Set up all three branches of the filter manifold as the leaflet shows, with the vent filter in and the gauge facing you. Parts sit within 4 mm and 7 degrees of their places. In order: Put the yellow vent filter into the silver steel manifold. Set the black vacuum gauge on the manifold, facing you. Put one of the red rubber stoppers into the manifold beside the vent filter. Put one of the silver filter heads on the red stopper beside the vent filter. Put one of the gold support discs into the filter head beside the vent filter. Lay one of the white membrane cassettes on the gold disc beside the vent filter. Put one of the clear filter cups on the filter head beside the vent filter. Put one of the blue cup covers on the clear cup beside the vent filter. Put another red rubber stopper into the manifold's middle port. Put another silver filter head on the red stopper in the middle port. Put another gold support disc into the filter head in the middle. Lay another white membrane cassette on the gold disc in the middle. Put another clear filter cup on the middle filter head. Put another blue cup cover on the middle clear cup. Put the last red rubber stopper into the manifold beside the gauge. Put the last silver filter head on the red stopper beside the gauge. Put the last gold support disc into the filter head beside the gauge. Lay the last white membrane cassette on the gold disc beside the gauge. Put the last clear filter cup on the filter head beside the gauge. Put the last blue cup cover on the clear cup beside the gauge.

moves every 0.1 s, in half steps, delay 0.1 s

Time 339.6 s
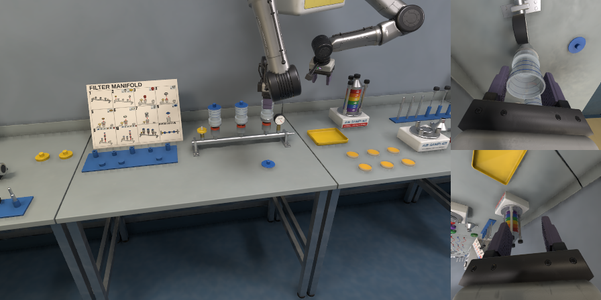C531 R607617587523591535416500555053e675551572 L544637567500600500482500402057e543583485

L500504500
L500504500
L500504500
L500504500
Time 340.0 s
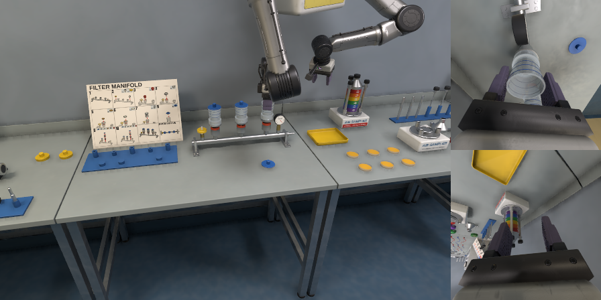C531 R607617587523591535417500555053e675551572 L544638567500600500483500402057e543583485

hold
L500502500
L500504500
hold
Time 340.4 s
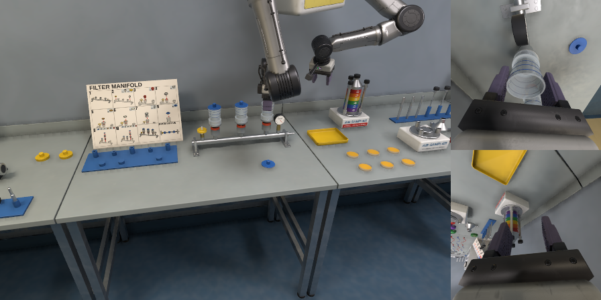C531 R607617587523591535417500555053e675551572 L544639567500600500483500402057e543583485

hold
L500504500
hold
L500500500
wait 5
L500500500500500500515
hold
hold
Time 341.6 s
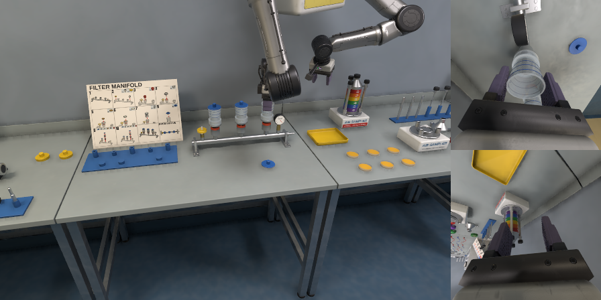C531 R607617587523591535417500555053e675551572 L544639567500600500483500402057e543583485

hold
hold
hold
L500484500
